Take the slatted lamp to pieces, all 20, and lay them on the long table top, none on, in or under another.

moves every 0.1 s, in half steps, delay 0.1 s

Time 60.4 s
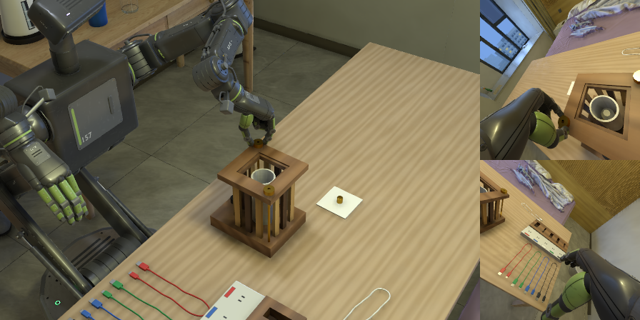C539 R403703469500600500580500440096t515488623i521606624m504606625r487607622l472604602e311680483 L502726543500600500402500482010t514471624i516438625m507455562r490457556l478458551e487679614

hold
L500498500
hold
L500498500
hold
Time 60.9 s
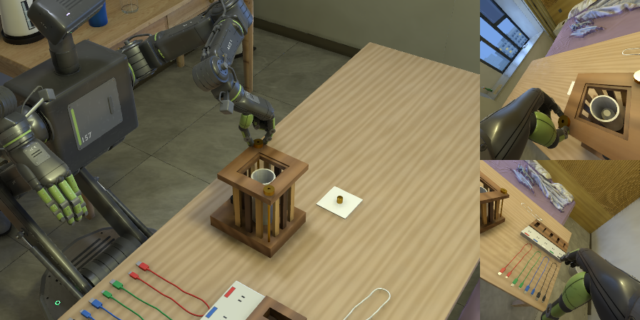C539 R403703468500600500580500440096t515488623i521606624m504606625r487607622l472604602e311680483 L502726543500600500402500482010t515471624i516438625m507455562r490457556l478458551e487679615

Lt506484495i501514495
hold
Lt504487496i501511496
Lt501495499i501504499
Lt499501500i501499500
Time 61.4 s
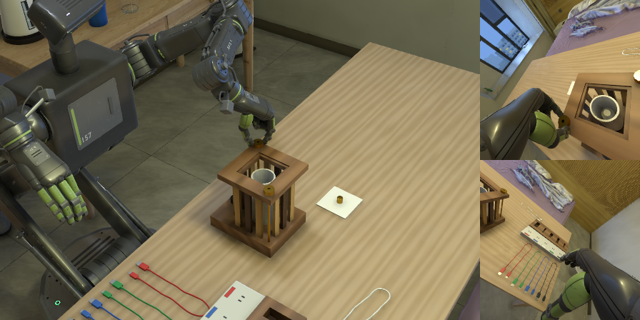C539 R403703468500600500580500440096t515488623i521606624m504606625r487607622l472604602e311680483 L502726543500600500402500482010t516471624i515437625m507455562r490457556l478458551e487679615

Lt499503500i501497500
Lt500505500i501496500
L501500502t500506500i500493500m500501505r500501502l500501503
Lt500503500i499494500m500501506r500502506
Lm500500506r500502504l501502506
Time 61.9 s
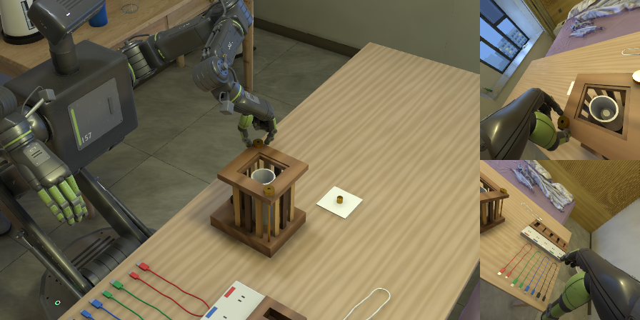C539 R403703468500600500580500440096t515488623i521606624m504606625r487607622l472604602e311680483 L502726543500600500402500482019t515477624i516431625m507456565r490457557l478459553e487679614

Li499499500m500500506r500503504l501501504
L500498500500514500500m499501505r500502504l500500503
L499498498500528500500m499501504l500500502
L498498501500542500500
L499498503500556500500r500500502
